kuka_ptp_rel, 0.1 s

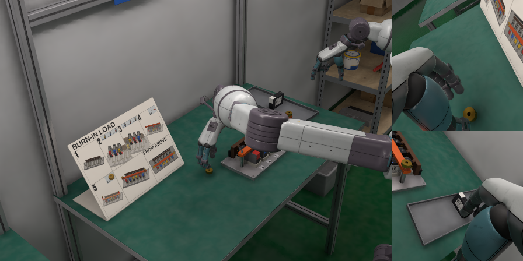R joints 129 112 -90 121 95 -63 -6, 478 -586 183, 0 0 -100, 97 25 0, 72, tips 21 -5 154, 21 120 155, 9 55 92. L joints 128 11 -111 75 82 -104 146, 826 30 70, 0 -1 -100, -9 -100 1, 44, tips 21 -26 153, 34 -90 155, 9 -90 154. Torso joints 403. Base. Camera 289 1453 1176, 32 -78 -54, -93 -36 -3

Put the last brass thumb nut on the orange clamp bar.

R: PTP_REL {A1 -0.01, A2 -0.06, A3 -0.02, A4 -0.05, A5 -0.01, A6 0.01, A7 0.01}
R: GRIP(71.4)
L: PTP_REL {A1 -0.72, A2 -0.15, A3 -0.16, A4 -0.44, A5 -0.49, A6 0.44, A7 0.00}
L: GRIP(43.8)
